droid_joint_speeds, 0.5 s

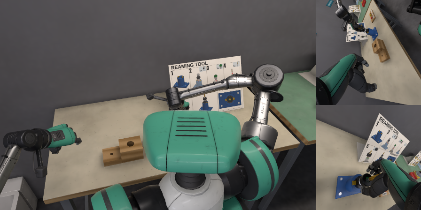R joints 143 46 -125 125 81 -90 116, 453 -199 153, -2 -1 -100, 71 -70 0, 51, tips 15 14 125, 21 80 126, 3 80 126, -12 79 122, -27 80 109. L joints 47 101 -20 125 126 -57 -67, 426 272 229, 49 4 -87, -9 100 -1, 41, tips 16 -9 125, 15 -84 126, 7 -44 74, -9 -40 66, -21 -39 60. Torso joints 230. Base. Camera -217 224 879, 69 -34 -64, -45 -89 0

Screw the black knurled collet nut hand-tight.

[-0.06, 0.79, 0.06, 0.16, -0.05, 0.89, -2.15, 0.47, 0.002, 0.002, 0.000, 0.000, -0.004, 0.000, 0.000, 0.000, 0.000, 0.000, 0.000, 0.000, 0.000, 0.000, 0.000, 0.00, 0.00, -0.01, 0.00, 0.01, 0.00, -0.01, 0.58, 0.000, 0.000, 0.000, 0.000, 0.000, 0.000, 0.000, 0.000, 0.000, 0.000, 0.000, 0.000, 0.000, 0.000, 0.000, 0.000, 0.000, 0.000, 0.000]
